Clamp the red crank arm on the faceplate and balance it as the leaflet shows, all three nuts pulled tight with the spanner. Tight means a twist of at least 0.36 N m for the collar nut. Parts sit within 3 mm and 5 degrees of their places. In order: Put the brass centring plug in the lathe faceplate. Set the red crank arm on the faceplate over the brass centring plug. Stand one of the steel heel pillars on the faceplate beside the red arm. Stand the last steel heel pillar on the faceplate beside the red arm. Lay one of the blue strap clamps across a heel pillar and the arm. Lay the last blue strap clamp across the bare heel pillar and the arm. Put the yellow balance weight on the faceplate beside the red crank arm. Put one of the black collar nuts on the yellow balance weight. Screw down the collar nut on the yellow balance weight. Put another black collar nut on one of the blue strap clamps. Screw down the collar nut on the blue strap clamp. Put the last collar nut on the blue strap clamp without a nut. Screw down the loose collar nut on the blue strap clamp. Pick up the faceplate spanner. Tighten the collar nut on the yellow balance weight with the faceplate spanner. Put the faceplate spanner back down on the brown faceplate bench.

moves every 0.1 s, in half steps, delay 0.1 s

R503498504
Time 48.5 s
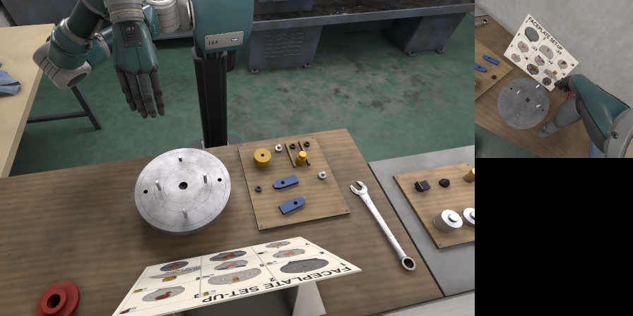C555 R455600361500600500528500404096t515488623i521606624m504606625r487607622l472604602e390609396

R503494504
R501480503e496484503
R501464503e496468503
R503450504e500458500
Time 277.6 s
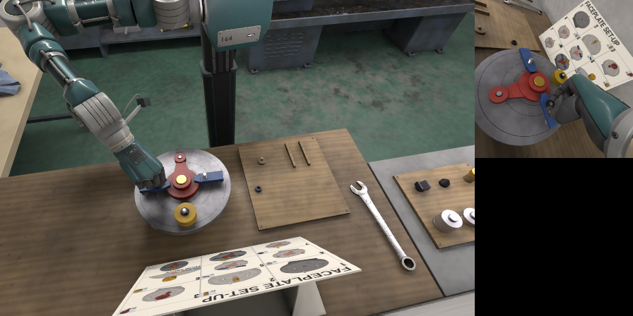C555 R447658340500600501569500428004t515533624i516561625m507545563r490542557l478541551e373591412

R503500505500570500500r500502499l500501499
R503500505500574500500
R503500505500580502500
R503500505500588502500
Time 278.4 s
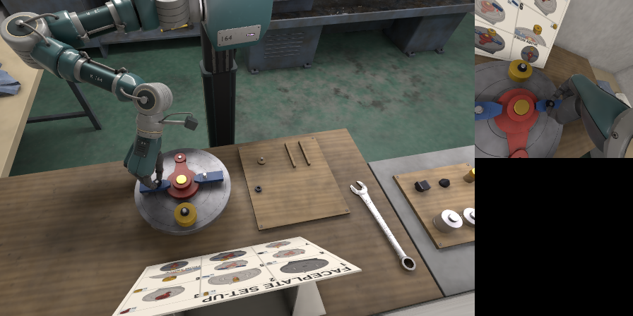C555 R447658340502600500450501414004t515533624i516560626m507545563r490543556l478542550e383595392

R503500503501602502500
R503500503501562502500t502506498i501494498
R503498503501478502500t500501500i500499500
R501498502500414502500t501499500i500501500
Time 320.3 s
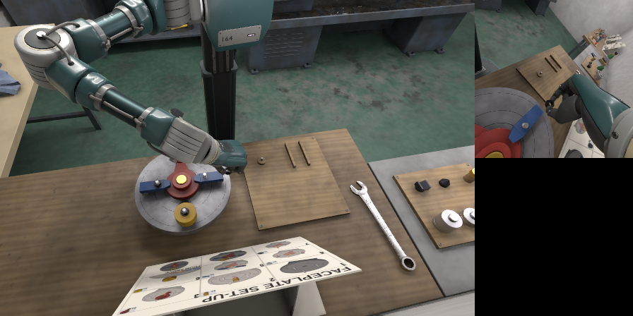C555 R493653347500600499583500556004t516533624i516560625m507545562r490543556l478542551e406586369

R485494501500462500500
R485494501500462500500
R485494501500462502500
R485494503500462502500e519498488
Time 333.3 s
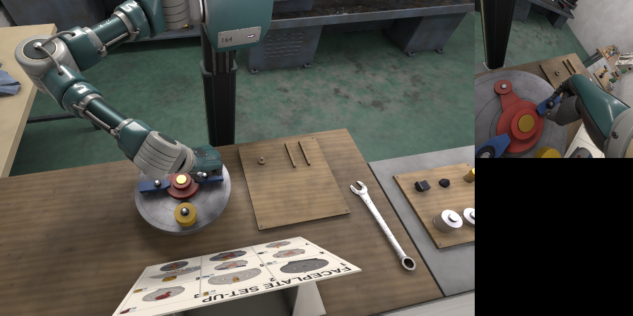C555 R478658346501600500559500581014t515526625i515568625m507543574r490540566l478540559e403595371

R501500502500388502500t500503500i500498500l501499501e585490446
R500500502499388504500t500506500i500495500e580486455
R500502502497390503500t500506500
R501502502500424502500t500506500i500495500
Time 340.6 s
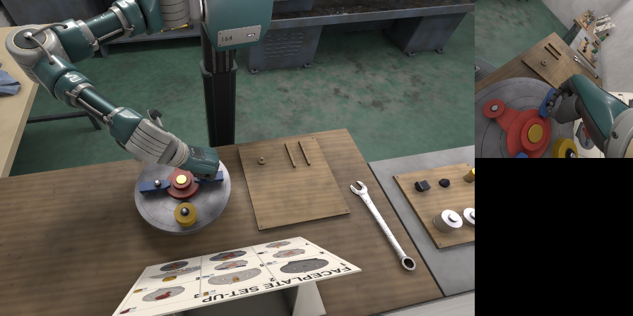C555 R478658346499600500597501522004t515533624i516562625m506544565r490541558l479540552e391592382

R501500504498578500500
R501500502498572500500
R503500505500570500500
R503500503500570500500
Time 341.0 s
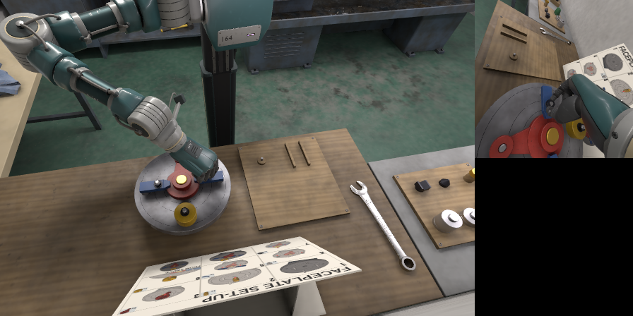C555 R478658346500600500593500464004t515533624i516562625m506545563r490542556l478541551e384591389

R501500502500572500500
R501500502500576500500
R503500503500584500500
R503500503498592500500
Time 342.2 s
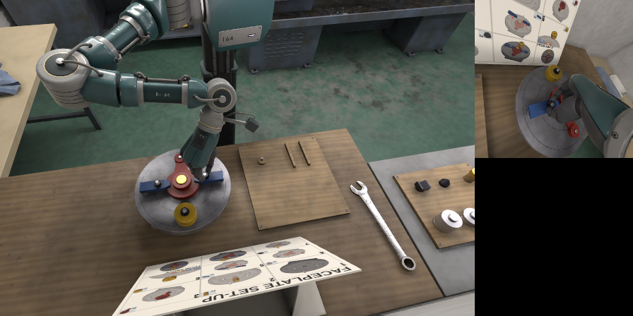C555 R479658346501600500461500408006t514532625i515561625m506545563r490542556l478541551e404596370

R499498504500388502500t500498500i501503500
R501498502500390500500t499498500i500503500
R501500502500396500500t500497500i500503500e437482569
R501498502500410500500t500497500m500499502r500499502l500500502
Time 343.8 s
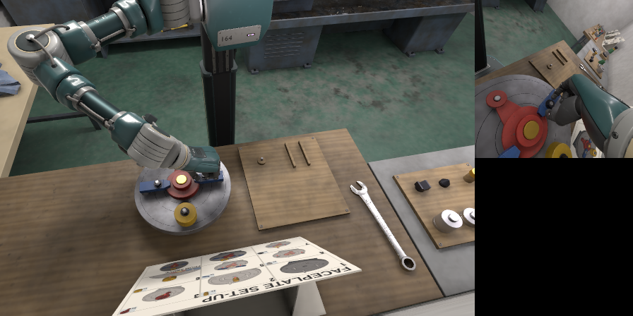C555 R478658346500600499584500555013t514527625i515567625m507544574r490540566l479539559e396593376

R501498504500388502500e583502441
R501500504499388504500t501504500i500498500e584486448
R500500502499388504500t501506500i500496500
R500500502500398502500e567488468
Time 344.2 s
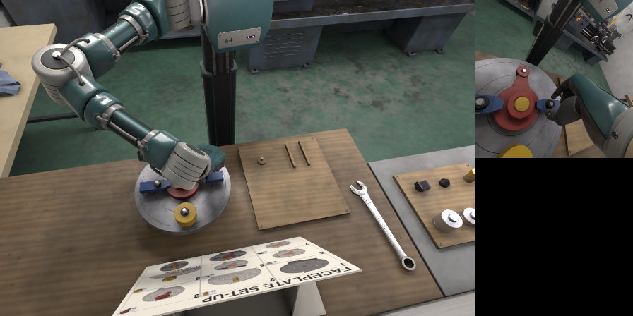C555 R478658346501600500515500599012t515528625i515567625m507544574r490540566l479539559e413593364

R500502502500438502500t500505500i500496500
Rt500500499i500496500
Rt500502499i500499499
Rt501506498i501495498m500500499r500500499
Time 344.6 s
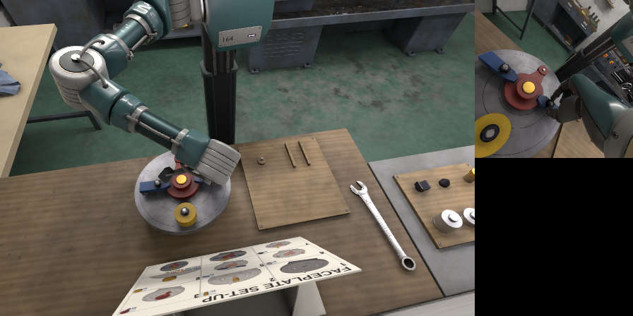C555 R479658346501600500468500595007t515532625i515563626m507544574r490540566l479539559e421591360

Rt501512497i501492497m500500497r500500497l501501498
Rt502512497i501492498
R501498502500528500500t502507498i500496499m500500497r500500497l501500497
R501498504500574500500t502505499i500497500m500500497r500500497l500500498
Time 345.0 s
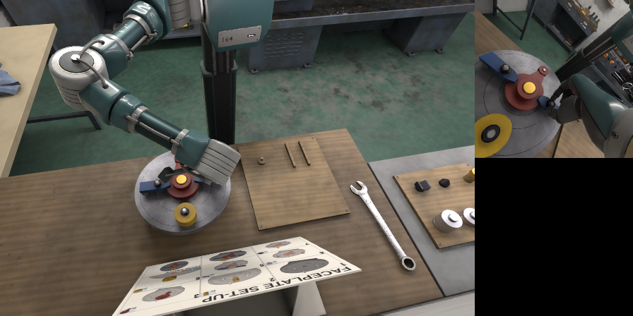C555 R478659346500600500468500595005t514533624i516562625m507544571r490540564l479540558e422591360

R499500504498602500500m500500497r500500497l500500498
R499500504500610500500i500496499m500500497r500501498l500501498
R501500502500612500500t501507498i501495498m500500497r500501498e421498549
R501500502500612500500t502508498i501494498m500500497r500501498l500501498
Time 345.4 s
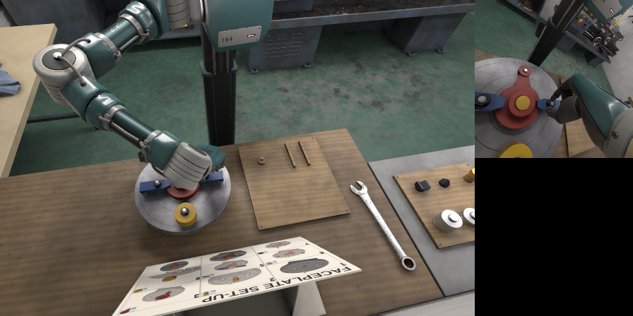C555 R478659346500600500533500594005t515533624i515562625m507544568r490540561l479540555e409594366

R501498502498612500500t502509498i501493498m500500497r500501497l500501498e420490563
R501498502498612500500t502510497i501491498l500501498
R501498502499604498500t501511497i501490497m500501498r499501498l500501498
R501500502499592498500
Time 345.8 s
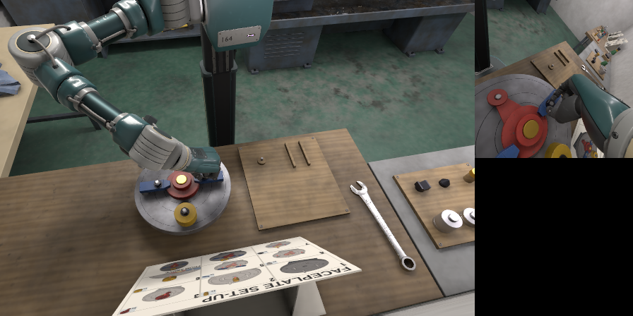C555 R478659346499600500595501530004t515534624i515562625m507544564r490542557l478541552e390592382

R501500502498582500500r499501499
R501498502498576500500t501509498i501492498r500501499
R501498502498572500500t501505499i501495499e482494525
R503500503500570498500t500504499i500496499m500499501r500500501l500499501
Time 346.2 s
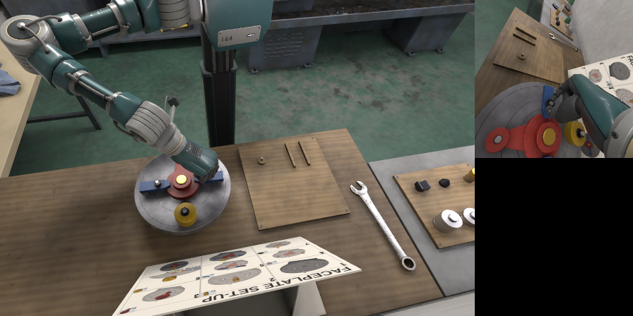C555 R478659346499600500597501476004t516534624i515562625m507545563r490542556l478542551e385591388

R503500503500572498500m500499502
R503500503500572500500m500499503r500499502l501499502
R501500502500572502500t501507498i501495499
R501500502500580500500t502509497i501493498m499500500l501500500
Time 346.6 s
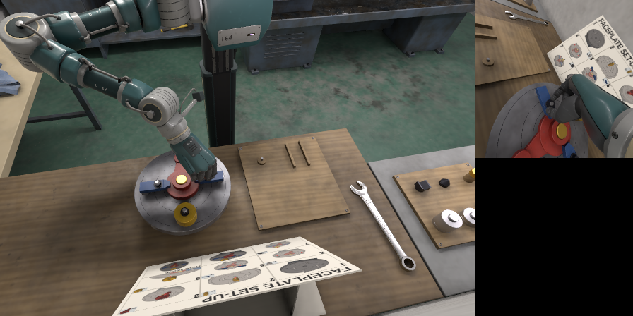C555 R478659346500600501567501426005t515533625i515562625m507544565r490542558l478541553e385592388

R502500500498592500500t502510497i501492498m500501498r500501499l500501499
R502498500498600501500t502511497i501490497m500501498r500501498e561508432
R502498500500608502500m500501498l500501499
R502498500500612502500l500500499
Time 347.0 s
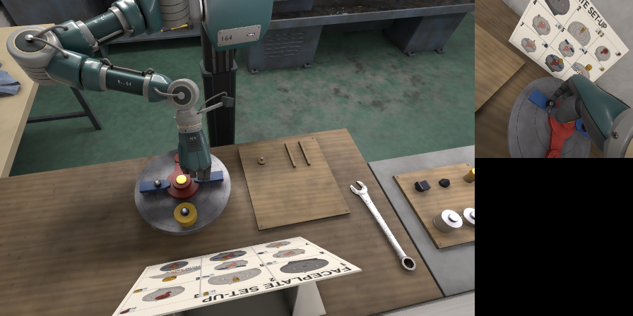C555 R478659346501600500505500400005t515533624i515561625m507545564r490542557l478542552e398595375

R502498500500612502500t502512496r500501499e598520431
R501498502500578502500t502508498i501495499e570502455
R501496502501494502500t501501500i500499500r500500501
R500496502501422502500t501499500i500501500r500499501l500500501
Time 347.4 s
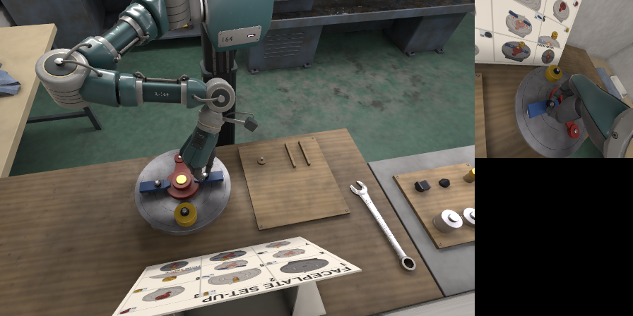C555 R479659346501600499446500416005t514533624i516561625m507545563r490543556l478541551e409596367

R497496503500392502500t501498500i500502500e408480569
R499498504500388500500t500498500i500503500
R501500502500390500500t500498500i500503500
R501500502500396500500t500497500i500503500e434484571
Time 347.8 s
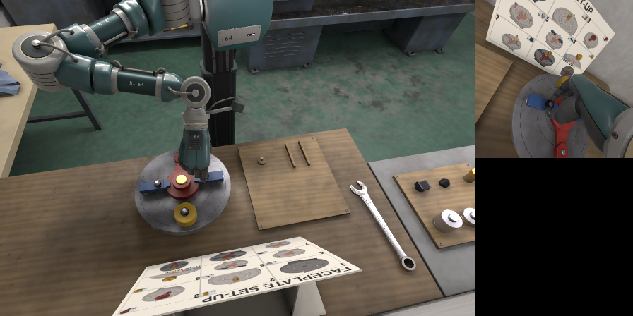C555 R478658346500600500520500402009t515530625i516564625m506545563r490542557l478541552e390593382

R501500502500408500500t500496500m500500502
R501498502500420498500m500499505r500500502l500500502
R501500502500428498500t500499500m500498507r500497504l501498505
R502498500500430498500m500499504r500498506l501499503
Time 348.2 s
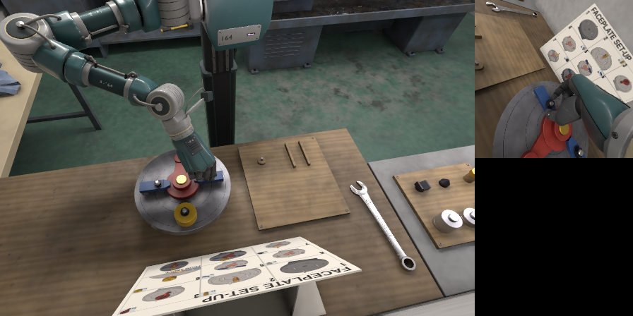C555 R478658347499600500571501430014t515526625i516567625m506545565r490542558l478541553e385590389

R502498500500432498500m500500502r500500504l500500502
R502498500500432498500i499500500m500500502r500501503l500500502
R502498500500428500500r500500502
R501498502500424500500m500500502r500500502
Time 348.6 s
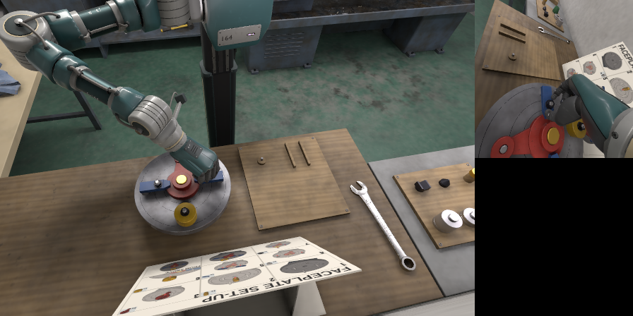C555 R478658346499600500597501474013t515526625i515567625m507544570r490541563l478540557e385590388

R503498503500418498500m500500502r500500502l500500501
R503498503500406498500m500500502
R503498503500394500500m500500502
R503500503500390500500m500500502l501499501
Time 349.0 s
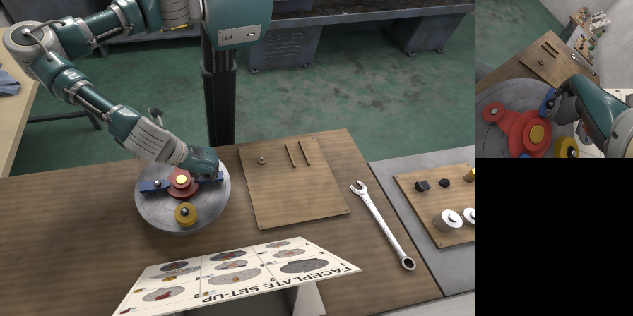C555 R478658346500600500594500535013t515526625i515567625m507543572r490541566l478540558e392591380

R501500504500388500500
R501498504500388502500e581500443
R501498502500388502500t500504500i500498500e584488448
R500500502497388503500t500506500i501495500e580484455
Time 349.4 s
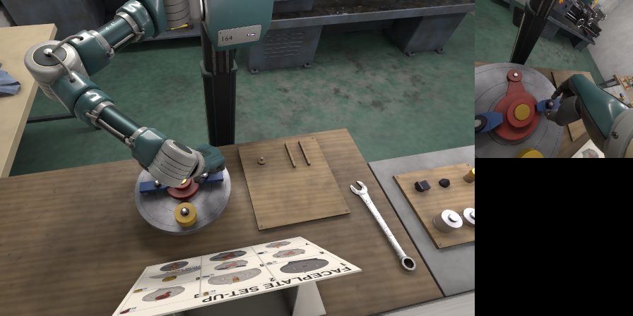C555 R478658346501600500528500596013t515526625i515567625m507543574r490541566l479539559e413592365

R500502502497394503500t500506500
R500502502499434504500t500505500i501495500
R500500502500476502500t500502499i500499499
Rt500505498i500494498m500500499r500500499l500500499
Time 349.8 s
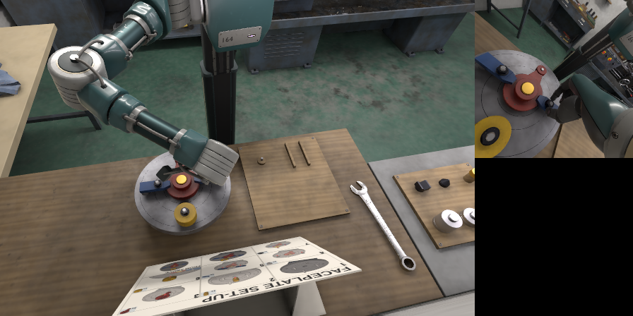C555 R479658346501600500469500595006t515532625i516563626m507543574r490541566l479539559e421591360

Rt501510497i501491497m500500497r500500497l500500497
Rt502511496i501490497
Rt503511497m500500497r500500497l501501497
R501498502500522502500m500500497r500500497l501501498
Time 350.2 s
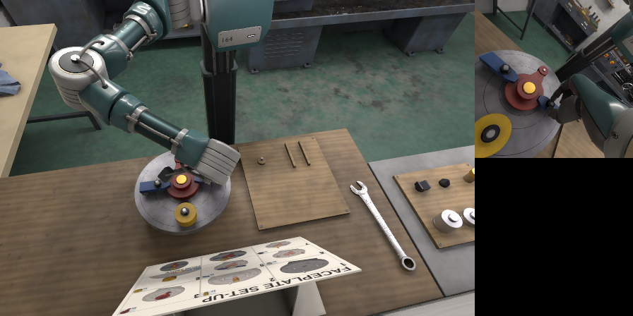C555 R478659346500600500468500595004t514533624i515562625m507543572r490541564l479539557e421591360

R501498502500562500500t502508498i501492498m500500497l501501498e466500515
R500500502498592500500t501505499i500496499m500500497r500500497l500500498
R499498504498602500500t501504499m500500497l500500498
R499498504500602500500t501505499i501494499r499501498l500501498e429502541
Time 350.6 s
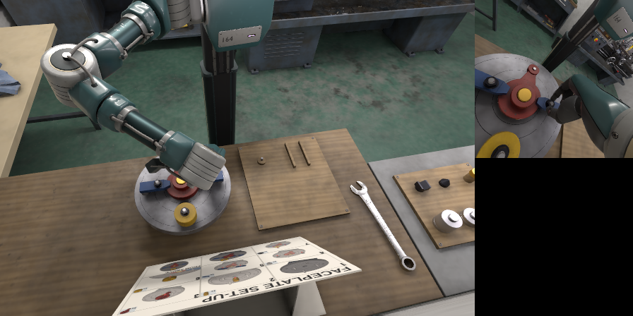C555 R478659346500600499516501599004t515533624i515562625m507543568r491540560l479540554e411592365

R501500502500602498500t502507498i501493498m500501498r499501498l500501499
R501500502500602498500t502508498i501492498m500501498l500501499
R501500504500602500500t502509497i501491497m500501498r500501498e429496559
R501500504498600500500t502510497i502490497m500501498l500501499
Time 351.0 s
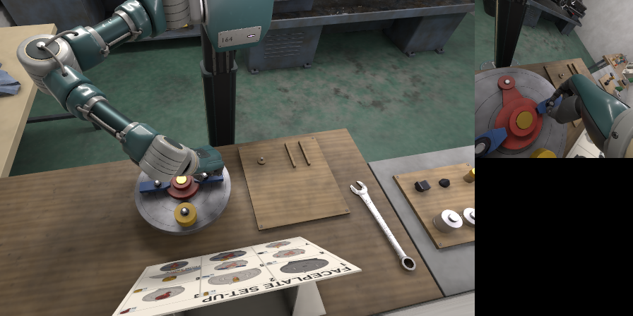C555 R478659346500600500574500568005t515533624i515562625m507544565r490541558l479541552e399592373

R501500502498598500500r500501498
R501498504499592498500t502511497r500501499
R501498504499582498500i501490497r500501499
R501500504498574500500
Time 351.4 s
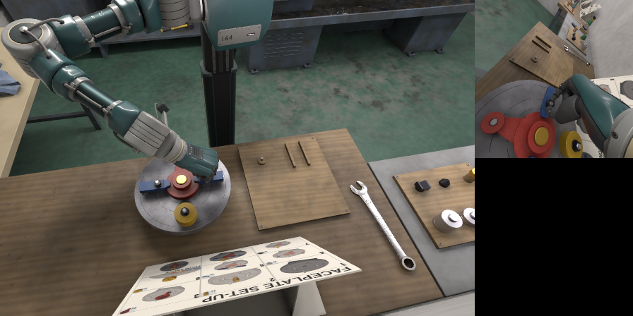C555 R478659346500600500600500494004t515534624i516562625m507545563r490543556l478542551e386591387

R501500504498570500500
R503498505500568500500
R503498505500568500500
R503500503500570500500
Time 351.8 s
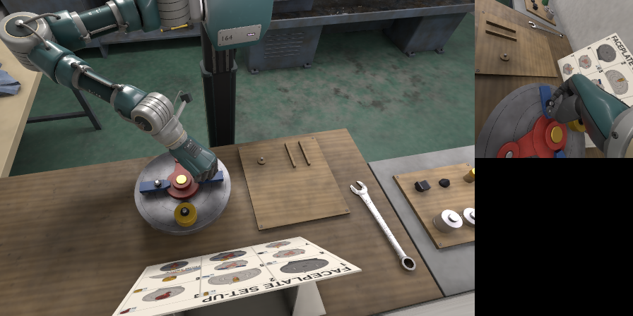C555 R478659346500600500587500451004t515534624i515562625m507545563r490543556l478542551e384591390

R503498503500576500500
R503498503498582501500e525504465
R503500503498590501500
R504498501500598500500
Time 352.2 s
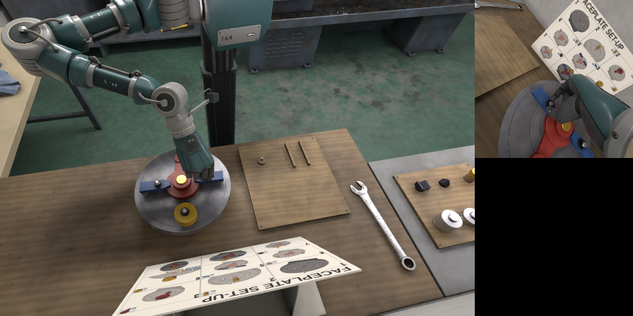C555 R478659346500600500547500412004t515534624i516561625m507545563r490543556l478542551e387592386

R504498501500602500500e577512426
R501498502500602502500
R502498500501602502500e591512435
R502498500501588502500t502508498i501493498e582502449
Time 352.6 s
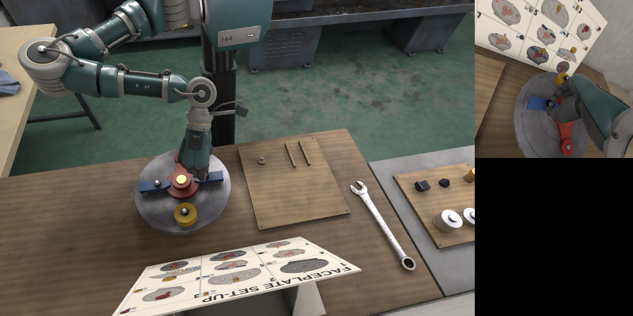C555 R478659346501600500466500406005t515533624i516561625m507545563r490543556l478542551e407596368

R501498502499514504500t500503499i500498499
R501496502500434502500t501500500i500501500
R497496503501396502500t501499500i500502500e409478563
R499498504500388502500t501498500i500502500
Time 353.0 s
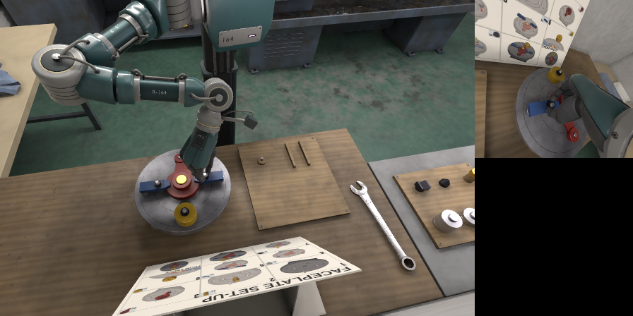C555 R479658346501600500473500404007t515531624i515562625m507545563r490543556l478542551e401593372

R501498504500390500500i500503500
R501498504500392500500t500497499i500504500e427486577
R501500502500404500500
R504500501500418498500t500497500i500501500m500499505r500498503l501498503
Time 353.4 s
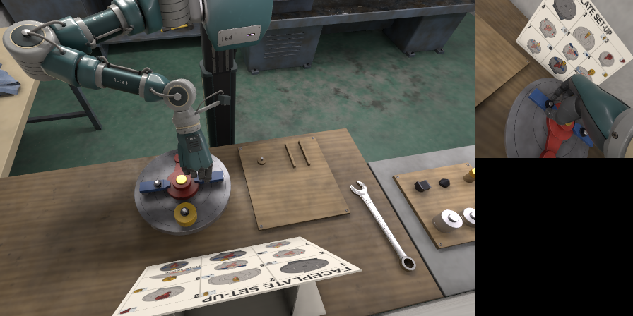C555 R478658347499600501542501409010t515529624i516565625m507545563r490543556l478542551e388591384

R503500503500426498500m499500506r500497504l500499503
R501498502500430498500i500500501m499500506r500498506l500498505
R500498502500432498500m500500503l500499503
R502496500500432498500m500500502r500500502
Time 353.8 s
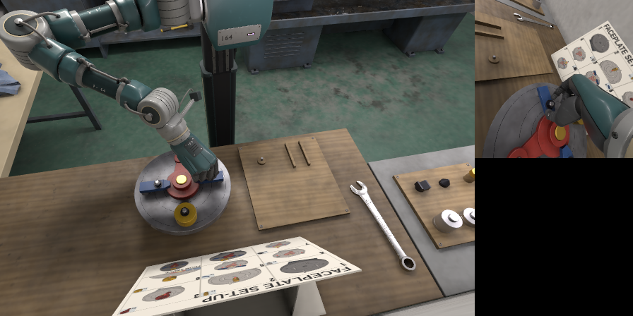C555 R478658346499600500588501452014t515526624i516567626m506545570r490540561l478540556e384589389

R504498501500430500500m500500502r500500502l500500502
R502500500498424500500i500500499m500500502r500500502
R503498503500420498500m500500502r500500502
R503498505500410498500m500500502r500500502l501500501
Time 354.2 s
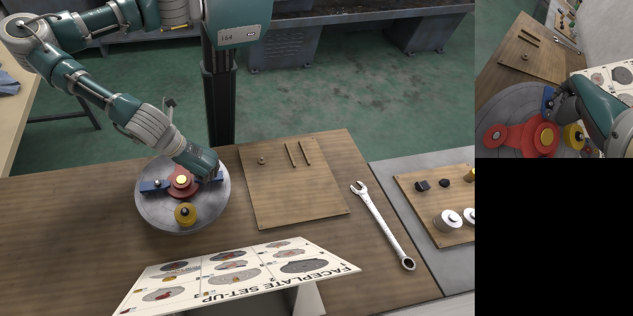C555 R478658346499600499600501505014t515526624i516567625m506544572r490540564l478540558e389590384

R503498505500398500500i499501500e553530447
R501500502500390500500m500499501l500500501
R501500502500388502500m500499501l500499501
R501498502500388502500e582502441
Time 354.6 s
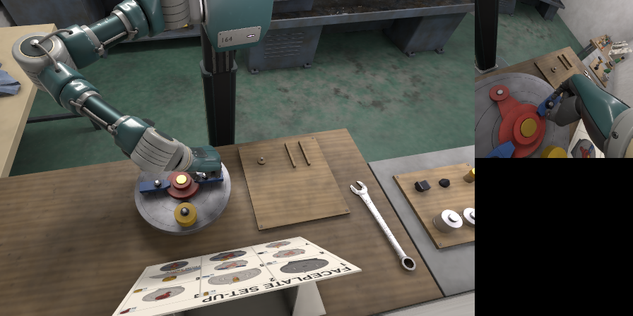C555 R478658346500600500576500565014t515526624i515567625m506544574r490540566l479540559e398595375

R501500504500388502500t500501500e585486444
R501500502500386502500t500505500i500496500
R500500502499388504500e577494462
R500500502499422504500i500496500
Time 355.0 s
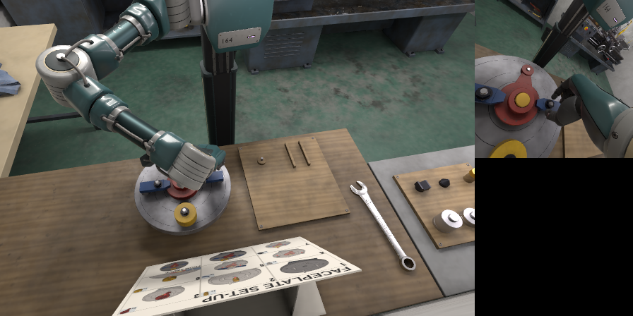C555 R479658346501600500503500600012t515528624i515567625m506543574r490540566l479539560e415594363

R500502502500466502500t499504500i500496500
Ri501496500
Rt500499500i501496500
R501498502498500501500t501503499i500497499
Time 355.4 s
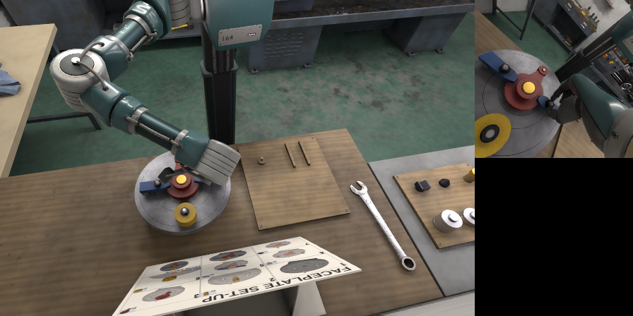C555 R478659346501600501468500595006t514532624i515563625m506543574r490540566l479539560e421593360

Rt502508498i500494498m500500498r500500498l500501498
R501500502500514502500t502510497i501492497m500500497r500500497l501500497
R501500502500556500500t502510497i502491497m500500497r500500497l501501497
R501500502498594500500m500500497r500500497l501501497e442506528
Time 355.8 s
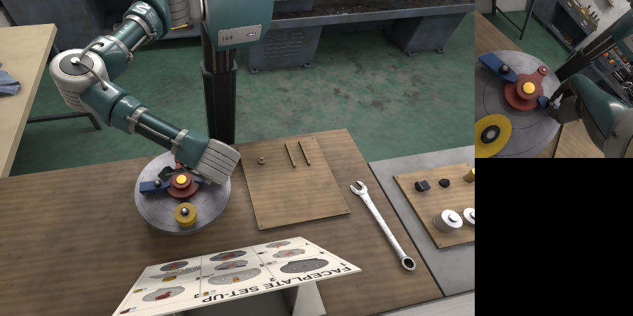C555 R478659346500600500471500596004t515533624i515561625m507544573r490540564l479539558e421593361

R500498502498610500500m500500497r500500497
R501498502500612500500t501510497i501490497m500500497r500500497l500500498e424498544
R501498502500612498500m500500497r500500497l500500498
R501498504499612498500m500500497l500500498
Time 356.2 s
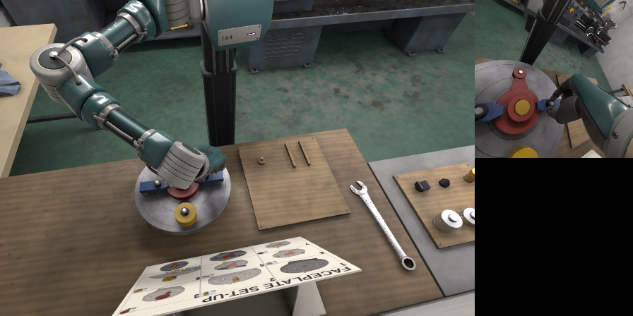C555 R478659346499600500545501589004t515533624i516561625m507544569r490540560l479540555e407594368

R501498504498612500500m500500497r500501498l500501498e423492566
R501498502500608500500
R501498502499596498500t503510497m500500497r500501498l500501498
R501498502499586498500
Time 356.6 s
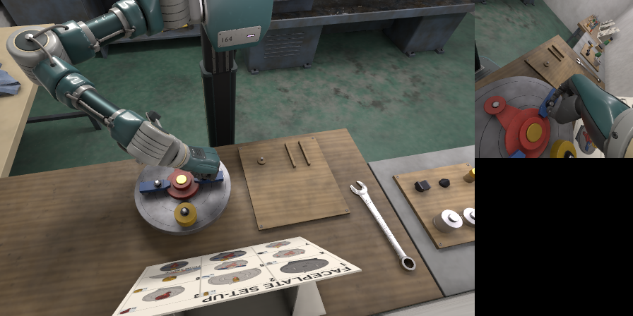C555 R478659346499600500596501527004t515533624i516561625m507544565r490541558l479541552e391592381

R501498502498580500500
R501498504498576500500m500501499r499502499
R501498504500572500500
R503498505500570500500
